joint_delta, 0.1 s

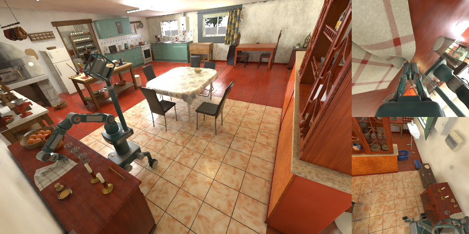R joints -10 49 70 -11 94 52, 540 57 41, -50 -28 -82, -49 -69 53, 2. Base. Camera 614 1484 1000, -64 -53 -56, -58 81 -10

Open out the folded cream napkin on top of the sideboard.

R505486514500485485503
